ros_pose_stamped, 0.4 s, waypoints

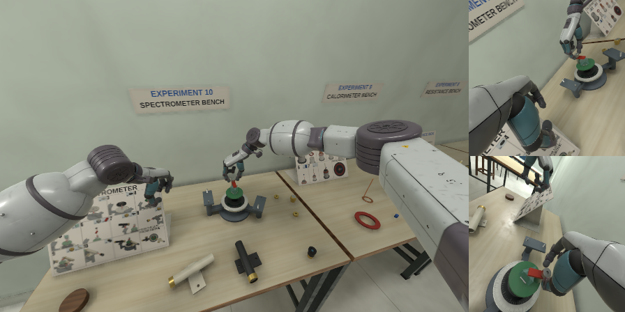R 803 -108 1054, -1 0 -100, 16 99 -1, 11, tips 16 37 153, 29 82 154, 9 56 87. L 642 196 1117, 1 0 -100, -94 34 -1, 18, tips 24 -31 133, 25 -86 135, 9 -54 93. Base. Head -9 29. Camera 141 -14 1558, 87 -13 -48, -15 -99 0
right_pose: {position: {x: 0.8034, y: -0.1079, z: 1.0543}, orientation: {x: -0.081, y: -0.997, z: 0.002, w: 0.003}}
right_gripper: {position: 0.0109}
right_thumb: {thumb_x: 0.0161, thumb_y: 0.0373, thumb_z: 0.1530}
right_index: {index_x: 0.0293, index_y: 0.0817, index_z: 0.1542}
right_middle: {middle_x: 0.0089, middle_y: 0.0555, middle_z: 0.0867}
left_pose: {position: {x: 0.6420, y: 0.1963, z: 1.1173}, orientation: {x: -0.576, y: 0.818, z: -0.002, w: 0.002}}
left_gripper: {position: 0.0183}
left_thumb: {thumb_x: 0.0239, thumb_y: -0.0312, thumb_z: 0.1332}
left_index: {index_x: 0.0253, index_y: -0.0856, index_z: 0.1355}
left_middle: {middle_x: 0.0089, middle_y: -0.0542, middle_z: 0.0933}
base: {forward: 0.0000, left: 0.0000, turn_left: 0.000}
head: {pan: -0.150, tilt: 0.503}

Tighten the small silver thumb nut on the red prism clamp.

right_pose: {position: {x: 0.8036, y: -0.1080, z: 1.0541}, orientation: {x: -0.081, y: -0.997, z: 0.002, w: 0.004}}
right_gripper: {position: 0.0003}
right_thumb: {thumb_x: 0.0090, thumb_y: 0.0504, thumb_z: 0.1523}
right_index: {index_x: 0.0367, index_y: 0.0685, index_z: 0.1534}
right_middle: {middle_x: 0.0089, middle_y: 0.0555, middle_z: 0.0868}
left_pose: {position: {x: 0.6421, y: 0.1963, z: 1.1172}, orientation: {x: -0.576, y: 0.818, z: -0.002, w: 0.002}}
left_gripper: {position: 0.0184}
left_thumb: {thumb_x: 0.0239, thumb_y: -0.0311, thumb_z: 0.1332}
left_index: {index_x: 0.0252, index_y: -0.0859, index_z: 0.1354}
left_middle: {middle_x: 0.0089, middle_y: -0.0543, middle_z: 0.0933}
base: {forward: 0.0001, left: -0.0001, turn_left: 0.000}
head: {pan: -0.152, tilt: 0.503}
